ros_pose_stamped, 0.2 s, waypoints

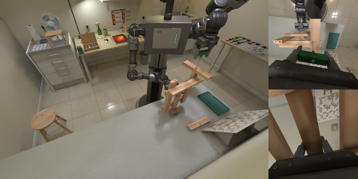R 480 116 251, 83 55 2, -55 83 0, 48. L 419 187 552, -1 1 -100, -35 94 1, 75. Base. Camera 1135 -186 975, -69 -6 -73, -7 100 -2
right_pose: {position: {x: 0.4801, y: 0.1157, z: 0.2512}, orientation: {x: -0.203, y: 0.670, z: 0.206, w: 0.683}}
right_gripper: {position: 0.0477}
left_pose: {position: {x: 0.4193, y: 0.1868, z: 0.5521}, orientation: {x: 0.175, y: -0.984, z: -0.006, w: 0.003}}
left_gripper: {position: 0.0749}
base: {forward: 0.0000, left: 0.0000, turn_left: 0.000}

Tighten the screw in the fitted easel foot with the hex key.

right_pose: {position: {x: 0.4803, y: 0.1154, z: 0.2463}, orientation: {x: -0.207, y: 0.675, z: 0.206, w: 0.677}}
right_gripper: {position: 0.0378}
left_pose: {position: {x: 0.4200, y: 0.1870, z: 0.5544}, orientation: {x: 0.177, y: -0.984, z: -0.006, w: 0.004}}
left_gripper: {position: 0.0650}
